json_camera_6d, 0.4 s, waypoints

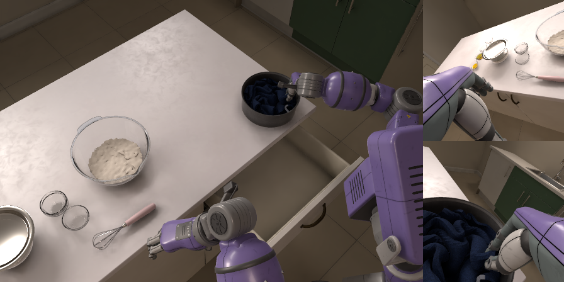R 275 -162 1421, -16 49 86, 23 -83 51, 2, tips 13 35 125, 20 51 126, 4 52 126, -10 40 60. L -67 234 896, 0 57 82, 100 4 -3, 96, tips 15 12 123, 21 -106 124, 4 -106 125, -13 -107 122. Camera 2047, 0 -57 -82
{"right": {"position": [0.275, -0.162, 1.421], "rotation": [-0.961, -0.276, -0.019, 0.227, -0.828, 0.513], "gripper": 0.002, "thumb": [0.013, 0.035, 0.125], "index": [0.020, 0.051, 0.126], "middle": [0.004, 0.052, 0.126], "ring": [-0.010, 0.040, 0.060]}, "left": {"position": [-0.067, 0.234, 0.896], "rotation": [0.052, -0.821, 0.568, 0.999, 0.044, -0.028], "gripper": 0.096, "thumb": [0.015, 0.012, 0.123], "index": [0.021, -0.106, 0.124], "middle": [0.004, -0.106, 0.125], "ring": [-0.013, -0.107, 0.122]}}

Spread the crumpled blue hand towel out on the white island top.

{"right": {"position": [0.272, -0.178, 1.395], "rotation": [-0.967, -0.250, -0.045, 0.198, -0.854, 0.482], "gripper": 0.000, "thumb": [0.018, 0.065, 0.112], "index": [0.019, 0.037, 0.120], "middle": [0.005, 0.039, 0.119], "ring": [-0.010, 0.041, 0.056]}, "left": {"position": [-0.067, 0.234, 0.896], "rotation": [0.052, -0.821, 0.568, 0.999, 0.044, -0.028], "gripper": 0.096, "thumb": [0.015, 0.012, 0.123], "index": [0.021, -0.106, 0.124], "middle": [0.004, -0.106, 0.125], "ring": [-0.013, -0.107, 0.122]}}
